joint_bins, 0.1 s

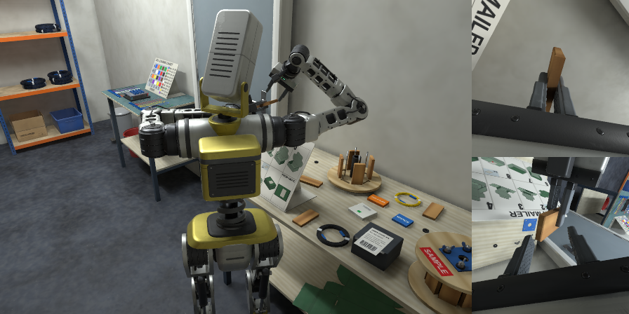R joints 84 67 -30 129 102 -103 99, 354 -236 1232, 54 27 -80, 42 73 54, 52. L joints 84 11 -89 114 -4 -43 23, 406 -205 1170, 50 -87 0, 39 22 89, 11. Torso joints 441. Base. Camera -932 86 1620, 88 -11 -46, -13 -99 -2

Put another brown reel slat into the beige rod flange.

129 125 128 126 128 126 140 111 124 127 132 128 129 127 134 0 128 128 128 128
